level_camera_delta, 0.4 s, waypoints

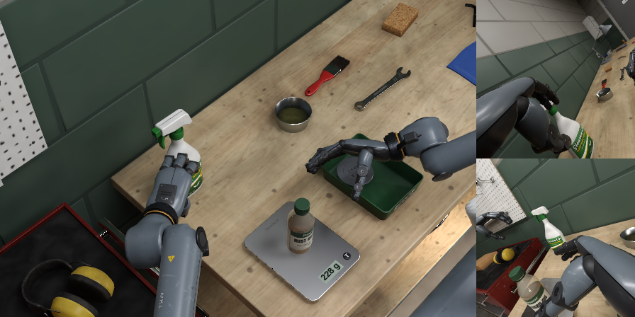R 181 1219 894, -61 44 -66, -74 -2 67, 96, tips 17 -13 122, 29 106 124, 6 107 125, -18 107 121. L -123 1119 807, 9 82 57, -13 58 -81, 60, tips 17 -8 123, 27 -84 125, 6 -85 124, -16 -85 121. Camera 2279, -2 79 62, 100 2 0

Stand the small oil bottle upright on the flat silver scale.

done
